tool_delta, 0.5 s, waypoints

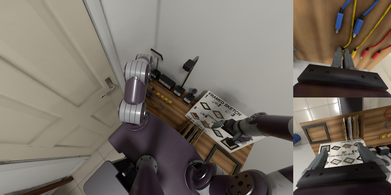R 403 595 81, 0 100 0, -74 0 67, 94. L -33 908 541, -15 98 15, -69 0 -73, 10. Base. Camera 928, 0 90 44, 100 0 0

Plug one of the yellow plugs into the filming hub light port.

R500500500500500500500 L498488430507500534490 B500500500
